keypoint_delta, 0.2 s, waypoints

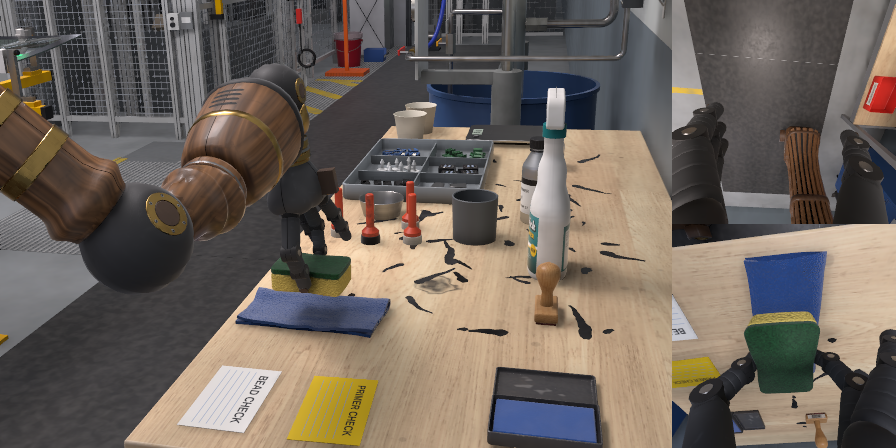R -48 403 966, 15 99 -4, 27 0 96, 49, tips 0 -34 146, 23 100 131, 0 33 147, -23 100 131. L -728 289 1339, 0 100 0, 97 0 -25, 126, tips 0 76 145, 23 -74 147, 0 -74 147, -23 -74 147. Camera 1378, -1 33 94, 100 4 0

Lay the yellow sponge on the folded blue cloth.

R498499501505500516496500486t500503500i500500500m500495499r500500500 L499500500501500500501500499
